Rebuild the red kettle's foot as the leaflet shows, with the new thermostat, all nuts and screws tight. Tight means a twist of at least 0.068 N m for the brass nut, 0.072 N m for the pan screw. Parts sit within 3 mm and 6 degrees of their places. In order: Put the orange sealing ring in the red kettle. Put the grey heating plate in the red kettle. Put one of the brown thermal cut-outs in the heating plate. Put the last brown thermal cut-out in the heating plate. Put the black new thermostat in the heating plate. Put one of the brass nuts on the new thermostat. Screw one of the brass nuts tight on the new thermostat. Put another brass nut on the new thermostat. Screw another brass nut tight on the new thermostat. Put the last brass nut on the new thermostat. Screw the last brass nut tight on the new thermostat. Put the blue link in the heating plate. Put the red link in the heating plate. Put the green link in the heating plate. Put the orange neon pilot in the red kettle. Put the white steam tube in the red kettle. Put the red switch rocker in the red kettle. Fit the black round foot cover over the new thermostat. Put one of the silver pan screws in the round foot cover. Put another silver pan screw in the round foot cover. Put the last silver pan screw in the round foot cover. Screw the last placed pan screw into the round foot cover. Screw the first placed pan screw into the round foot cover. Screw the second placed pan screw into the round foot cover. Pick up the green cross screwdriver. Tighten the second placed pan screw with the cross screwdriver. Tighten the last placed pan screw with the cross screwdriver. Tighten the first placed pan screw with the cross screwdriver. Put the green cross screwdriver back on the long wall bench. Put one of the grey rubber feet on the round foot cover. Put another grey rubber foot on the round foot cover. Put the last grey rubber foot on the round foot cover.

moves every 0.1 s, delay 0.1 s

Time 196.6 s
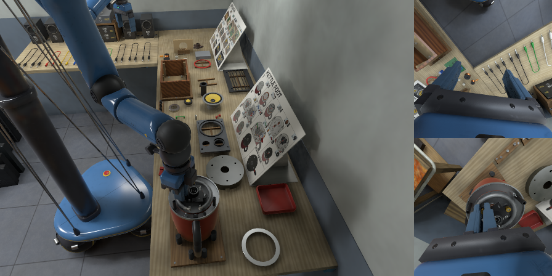C545 R473660350500600499551501586009e419611408 L381646608500600500420500560094e338612545

R503499502501551500514
R502499502500531500504
R501500501500510500500
R500500500
R500500500500500499500
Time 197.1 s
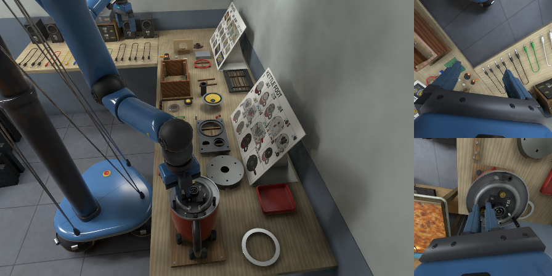C545 R474660351500600500590501543013e419611409 L381646608500600500420500560094e338612545

hold
R499500500500496500500
R497500501500477500500
R495500501500456500500
R497499498500447500500
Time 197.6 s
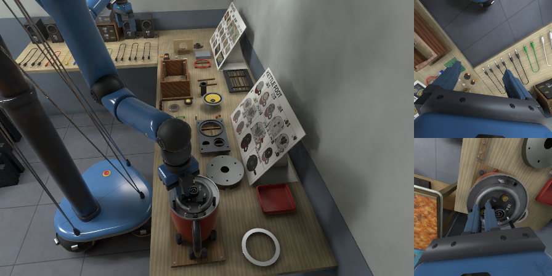C545 R473660351500600499577500564013e419611409 L381646608500600500420500560094e338612545

R499499496500446501500
R501497495500446501500
R503495496500445500500
R502497497500445500500
R500500497500446500500
